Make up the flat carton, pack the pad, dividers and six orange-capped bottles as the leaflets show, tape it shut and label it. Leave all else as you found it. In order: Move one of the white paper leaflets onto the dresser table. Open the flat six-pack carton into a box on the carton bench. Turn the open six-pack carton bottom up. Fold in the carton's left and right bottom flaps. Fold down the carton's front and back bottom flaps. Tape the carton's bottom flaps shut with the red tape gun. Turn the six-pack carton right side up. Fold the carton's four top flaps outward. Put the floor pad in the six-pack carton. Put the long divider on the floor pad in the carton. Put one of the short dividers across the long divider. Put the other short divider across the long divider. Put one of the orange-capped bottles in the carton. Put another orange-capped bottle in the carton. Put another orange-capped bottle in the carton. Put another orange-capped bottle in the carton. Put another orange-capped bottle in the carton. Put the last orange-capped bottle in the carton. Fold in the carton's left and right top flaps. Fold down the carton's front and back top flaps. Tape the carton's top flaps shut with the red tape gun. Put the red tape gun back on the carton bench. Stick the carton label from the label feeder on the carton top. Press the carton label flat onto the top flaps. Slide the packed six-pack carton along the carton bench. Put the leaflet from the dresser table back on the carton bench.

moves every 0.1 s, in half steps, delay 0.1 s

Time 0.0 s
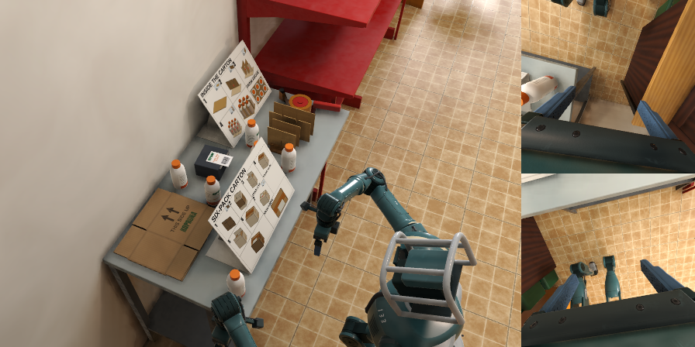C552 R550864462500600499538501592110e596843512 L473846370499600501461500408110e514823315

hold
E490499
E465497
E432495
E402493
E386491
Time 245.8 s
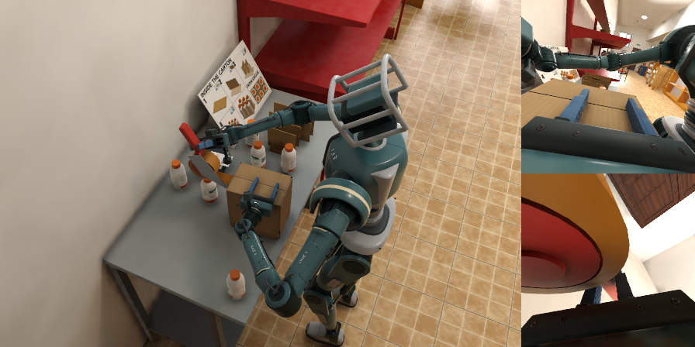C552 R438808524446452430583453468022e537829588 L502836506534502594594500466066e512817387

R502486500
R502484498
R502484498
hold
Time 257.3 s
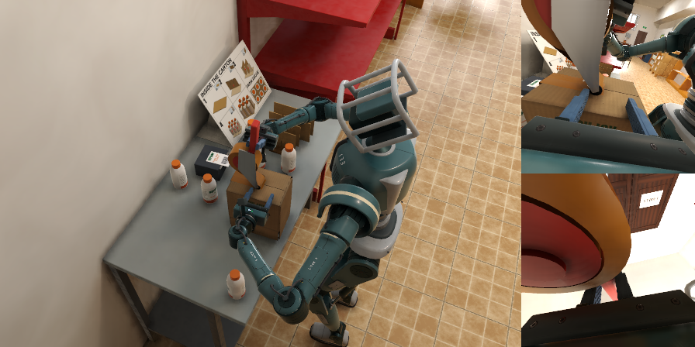C552 R489783503475446420593509465022e555833596 L497836493534517593594500466066e517812380

R476508523 L478508523 B486506500
R474508525 L474508523 B486506500
R472506526 L474508525 B485507500
R472508526 L474508525 B485507500
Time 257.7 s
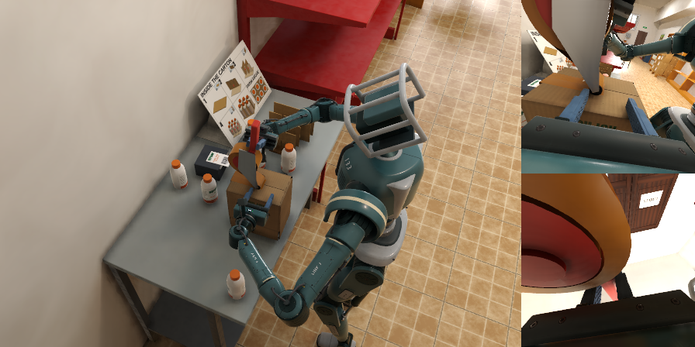C552 R489783504475446420593508465022e560830592 L497836494534518592594500466066e518818380

R472506526 L474508525 B484507501
R473506528 L474508525 B484507501
R473506528e495484507 L475508527 B484507500
R472506526 L474508525 B485507500
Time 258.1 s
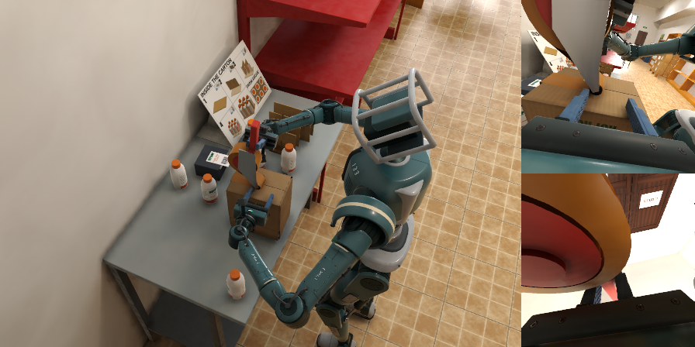C552 R489783503475446420593509465022e563828588 L497836493533518593594500466066e518820379

R471506528 L474508525e479506526 B485507500
R473506528 L474508525 B484507500
R474506525 L476508525 B485507500
R476506525 L478508525 B485507501
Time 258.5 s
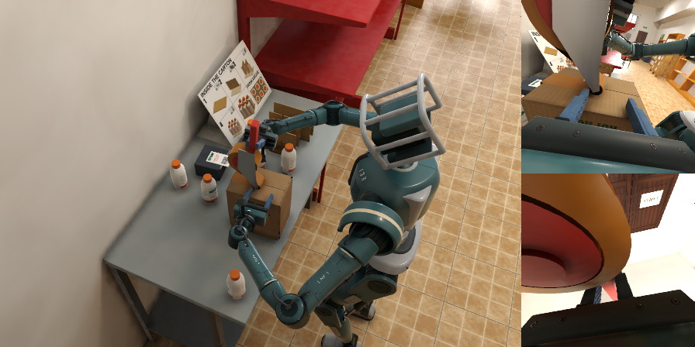C552 R489783504475446420593509465022e567825582 L496836493533518593594500466066e519823380

R476506523 L476508525 B486506501
R476506523 L478508523 B487506500
R477506521 L479508520 B488506500
R477506521 L481508520 B488505500
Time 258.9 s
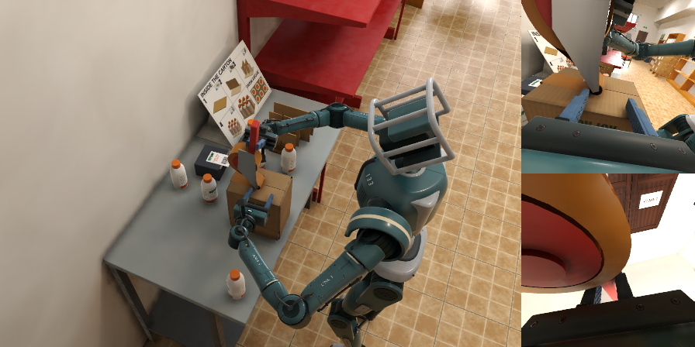C552 R489783503475446420594508466022e570823577 L496836493533518593594500466066e520824381

R481506518 L483508517 B489504500
R483506517 L485508517 B490504500
R485506515 L485508515 B491504500
R484508513 L486508513 B493504500
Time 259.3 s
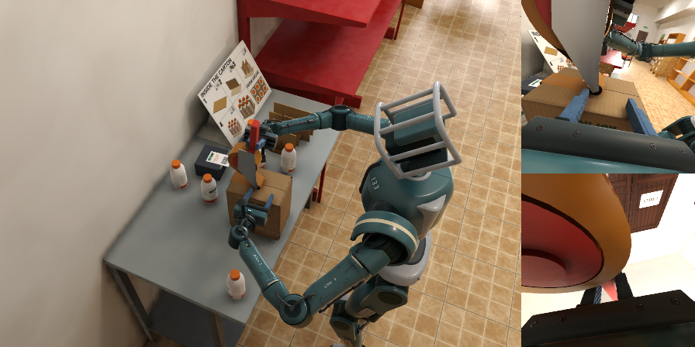C552 R489783503475446420593509465022e571822573 L497836493533518593594500466066e521825381

R488506512 L488508510 B494503500
R488506510 L490508510 B495502500
R491506508502502502500 L493508507 B496502500
R495506505 L495508505 B497502500
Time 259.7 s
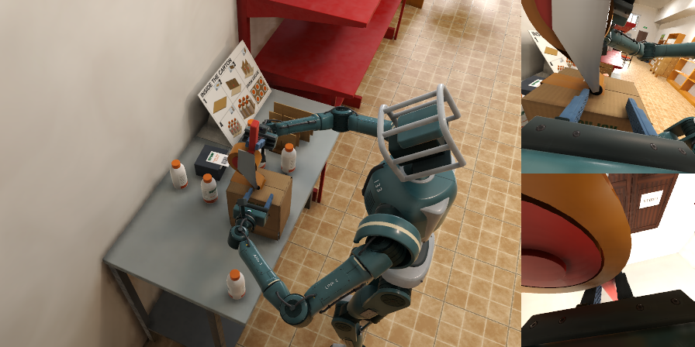C552 R489783503475446420593508465022e573821570 L496836493533518593594500466066e522826382

R494506503
hold
hold
hold
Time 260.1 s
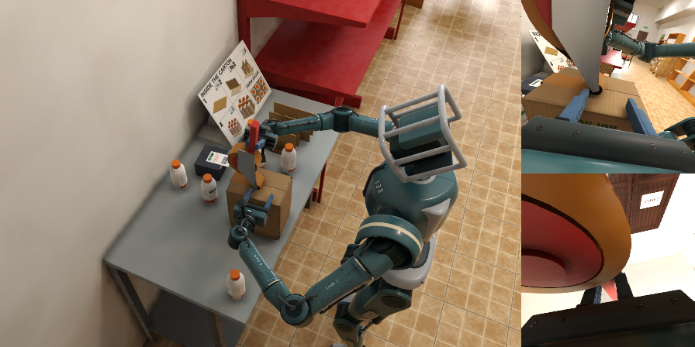C552 R488783503475446420593508465022e573821570 L496836493533518593594500466066e522826382

hold
R498500500500500500500 L498500500500500500500
hold
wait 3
R502500502 L500506500
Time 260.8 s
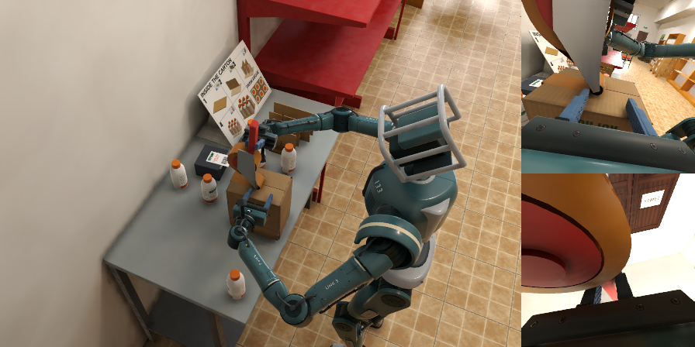C552 R488783503474446420593508465022e573821570 L496836493533518593594500466066e522826382

R504502501500500502500 L500508500
R506502501501500504500 L500512500
R511502496501500506500 L500514500
R534504487504500511500 L500516500
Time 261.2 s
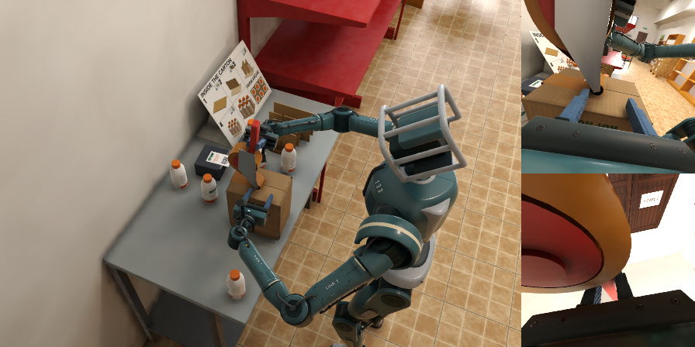C552 R490783503476446420593510465022e574822570 L496836493533516593594501466066e522826382

R557504477508500519500
R570506472508500523500
R576508473509500527500
R578510473511498526500e531512523
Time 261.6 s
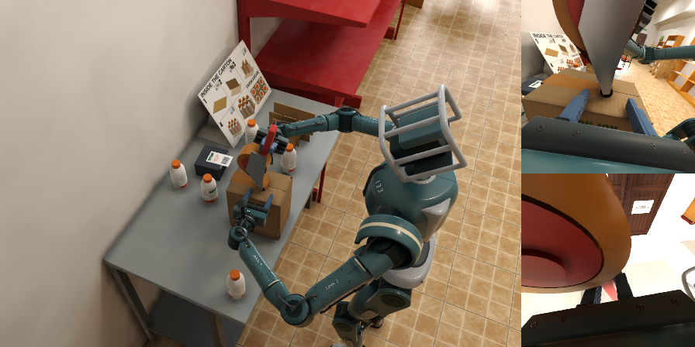C552 R502783499483447417590524465022e578825573 L496836493533516593594501466066e522827382

R576514471511498526500
R576516471509500525500
R572516474509500525500e530510519
R569518477510498522500
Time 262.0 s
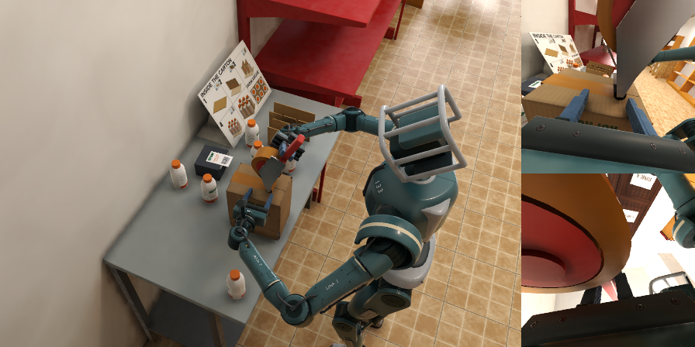C552 R520786492494451413582547468022e585828578 L496836493533516593594500466066e522827382

R565520478510498522500
R561520476508500521500
R555520477506500519500
R547518481507498515500
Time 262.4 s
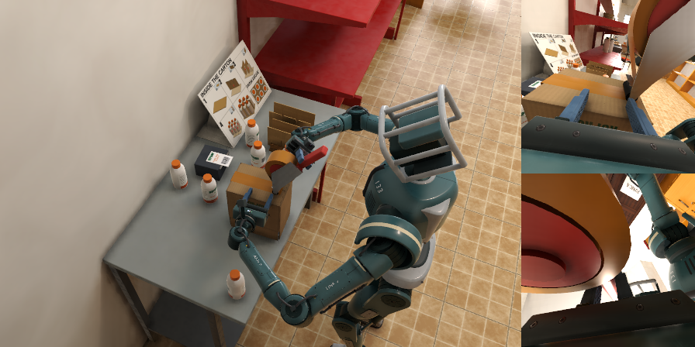C552 R532789488501456410574561471022e589830580 L496836493533516593594500466066e522827382

R542518484507498513500
R524512489503500507500
R507504497500500502500
hold
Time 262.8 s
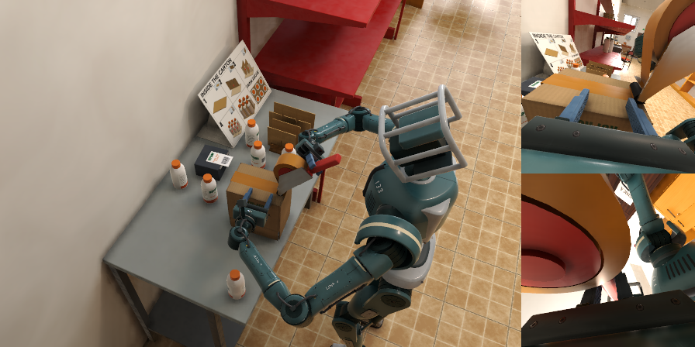C552 R540792485506460409568569474022e592831581 L496836493533516593594500466066e522827382

hold
R512508498501500504500e507496505
R525514493504500509500
R531516492504500509500
R531518490503500507500
